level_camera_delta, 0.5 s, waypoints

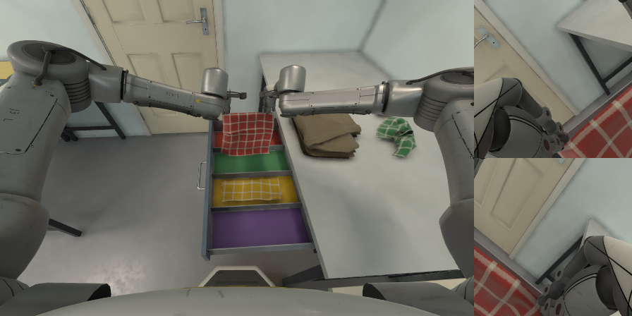R 131 471 631, -1 100 9, -15 -9 99, 0, tips 18 45 134, 25 52 135, 7 53 136, -11 52 131. L -48 470 619, -1 100 9, -2 9 -100, 0, tips 19 -53 132, 27 -58 137, 6 -48 133, -11 -52 132. Base. Head 0 52. Camera 1374, 0 79 62, 100 0 0

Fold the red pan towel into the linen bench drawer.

R498518536498500500501t503528486i495482492m498490495r500500500 L498519535498500499500t502478488i493523490m500504498 B500500500
